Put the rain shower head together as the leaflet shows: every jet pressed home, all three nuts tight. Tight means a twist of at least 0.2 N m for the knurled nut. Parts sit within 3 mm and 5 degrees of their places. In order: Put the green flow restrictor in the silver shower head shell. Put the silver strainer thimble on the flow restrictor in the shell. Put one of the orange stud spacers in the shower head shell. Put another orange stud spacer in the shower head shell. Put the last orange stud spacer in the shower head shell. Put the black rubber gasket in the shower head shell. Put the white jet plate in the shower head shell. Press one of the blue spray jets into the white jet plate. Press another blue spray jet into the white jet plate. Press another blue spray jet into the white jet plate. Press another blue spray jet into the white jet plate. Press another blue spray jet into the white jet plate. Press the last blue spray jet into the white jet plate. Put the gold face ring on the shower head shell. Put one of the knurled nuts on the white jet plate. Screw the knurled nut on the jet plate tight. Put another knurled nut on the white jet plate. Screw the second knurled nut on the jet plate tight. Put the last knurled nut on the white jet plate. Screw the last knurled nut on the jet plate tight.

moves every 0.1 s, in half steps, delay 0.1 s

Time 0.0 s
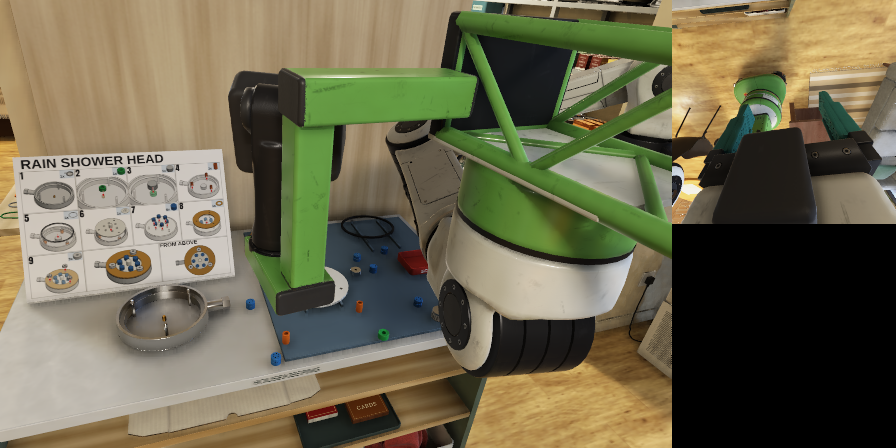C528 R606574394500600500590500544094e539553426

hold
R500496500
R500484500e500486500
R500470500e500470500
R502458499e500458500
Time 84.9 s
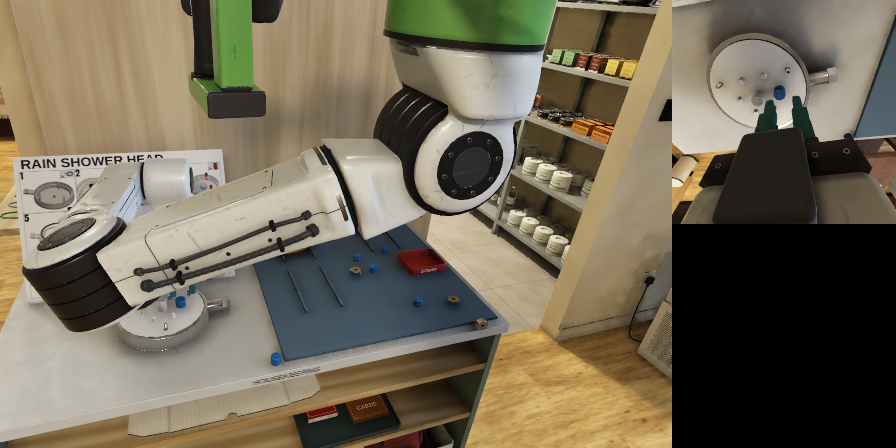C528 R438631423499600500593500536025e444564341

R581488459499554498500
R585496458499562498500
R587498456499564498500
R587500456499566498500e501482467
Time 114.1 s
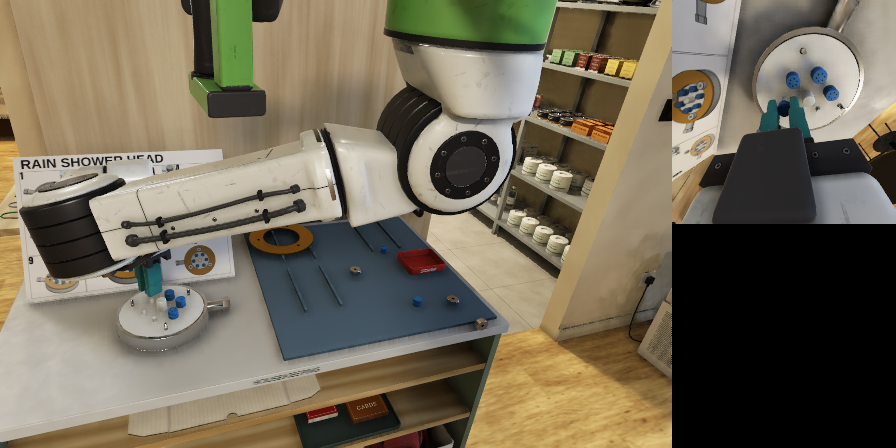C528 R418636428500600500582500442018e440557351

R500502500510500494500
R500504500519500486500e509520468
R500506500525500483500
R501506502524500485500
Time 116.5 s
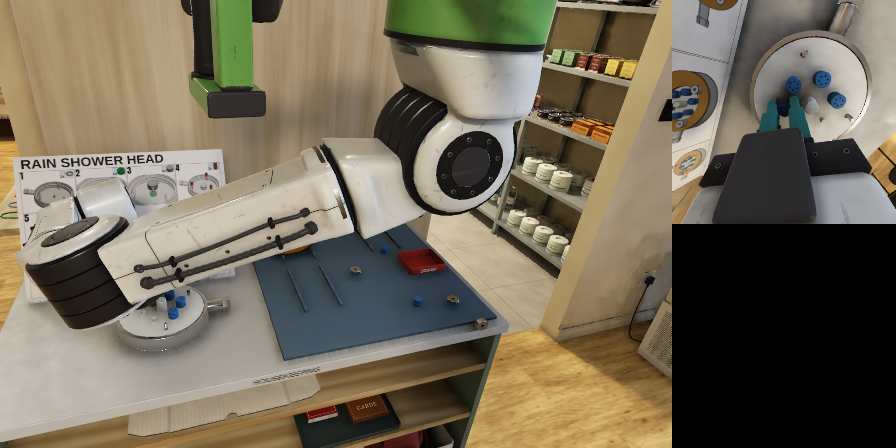C528 R418642428513598518582500442018e444566344

R500508500
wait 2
R502502499
R502494499
hold
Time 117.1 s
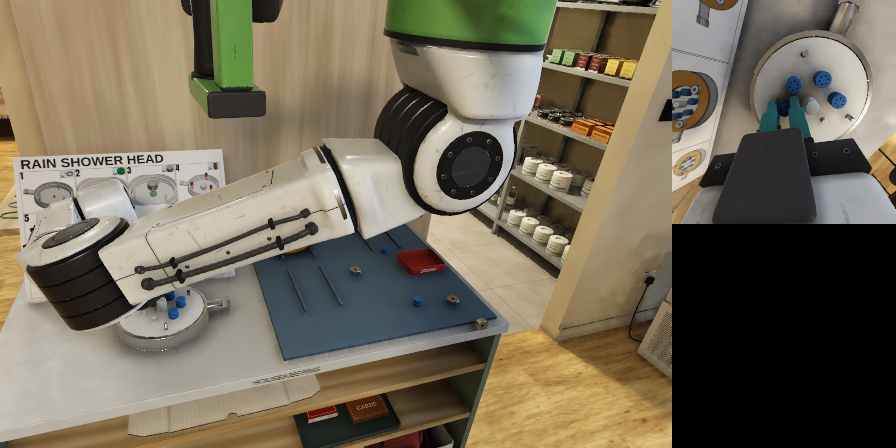C528 R418642428512598518582500442018e444566344

hold
R500498500
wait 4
R499498498
hold
hold
hold
R500500500500500500515
R500502500500500500507
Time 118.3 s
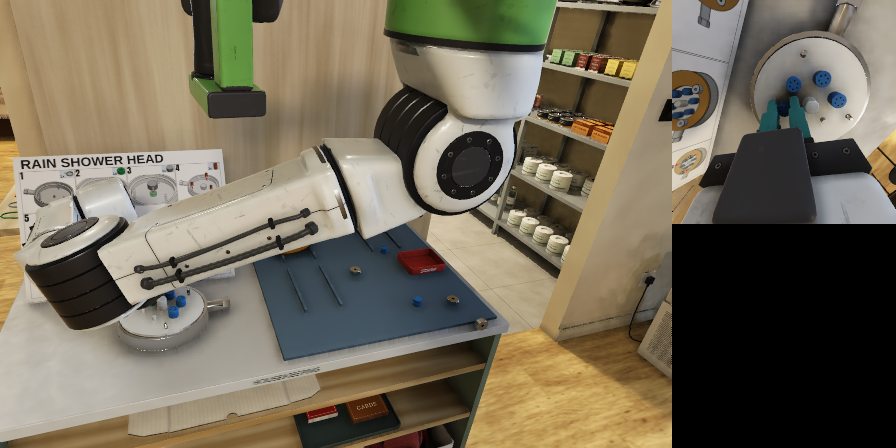C528 R418641428513598518582500442018e444566344

hold
R499502498
hold
hold
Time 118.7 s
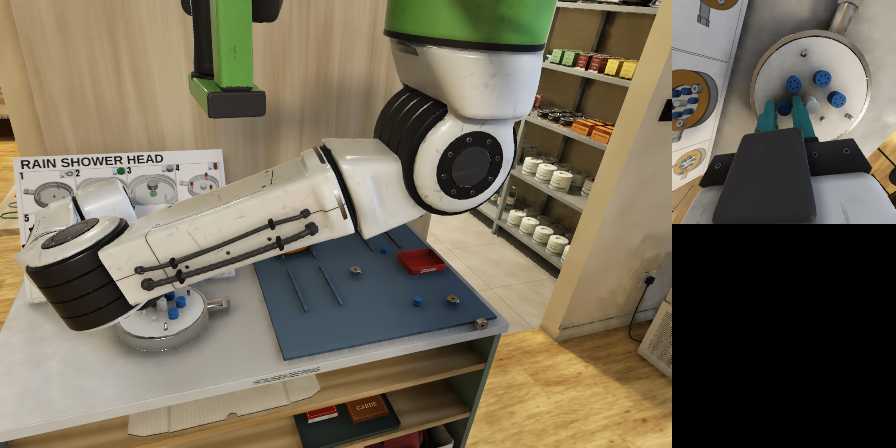C528 R417642427513598518582500442025e444566344

hold
hold
R501470502e492478497
R506442500
R527430503
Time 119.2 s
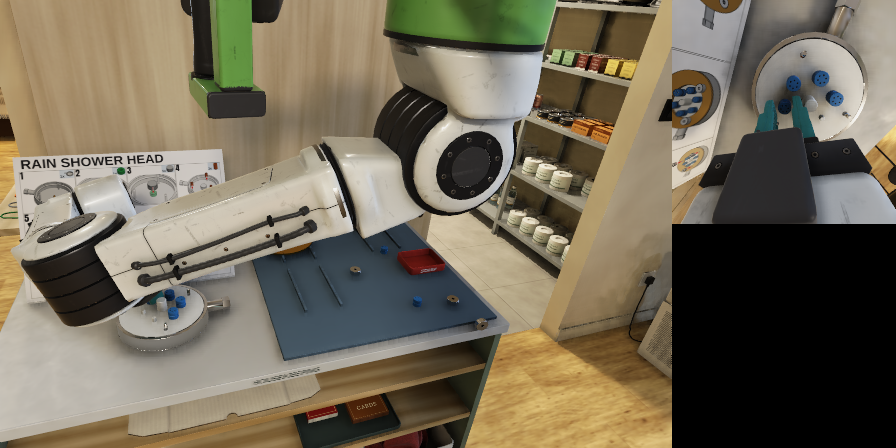C528 R418636428512598518582500442025e443562343

R555438508
R581456511498500501500
R596476512496500501500e496486493
R605490514496500501500e495490504
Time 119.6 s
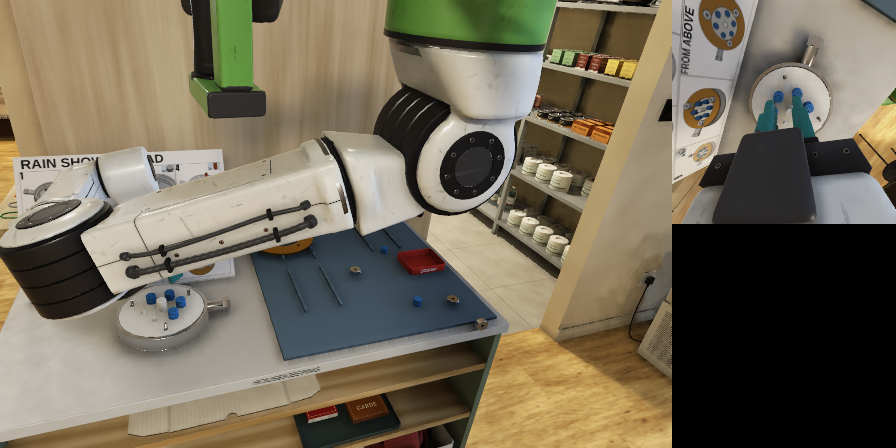C528 R433626430511598517582500442025e442558339

R605498514494500502500e496496511
R605500514e497502521
R605500514496500501500
R606500512494500502500
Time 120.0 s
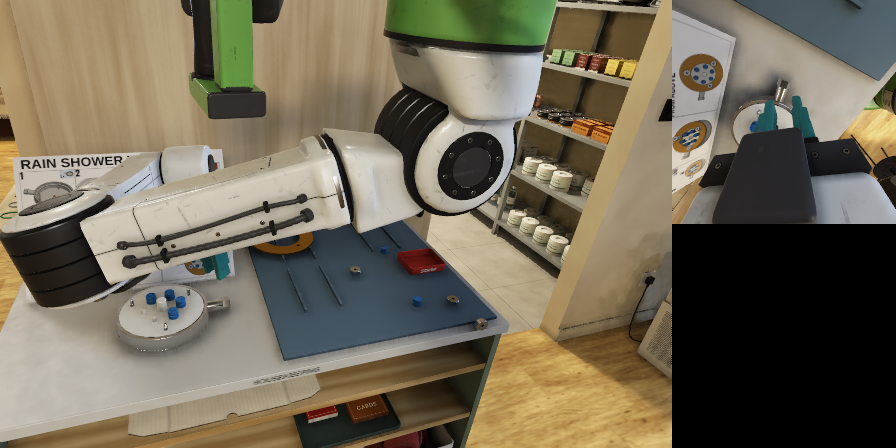C528 R456626433509599514582500443025e442558343

R607498513495500504500
R605500514497500503500
R605500514496500501500e499508562
R604500513494500502500
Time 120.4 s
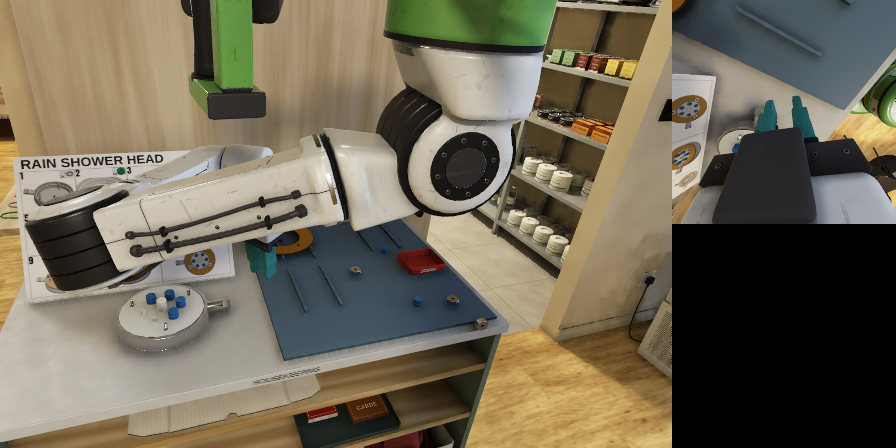C528 R478626436507599511582500443025e441560354

R604498513
R605500514496500501500
R605500514494500502500
R605500514495502504500
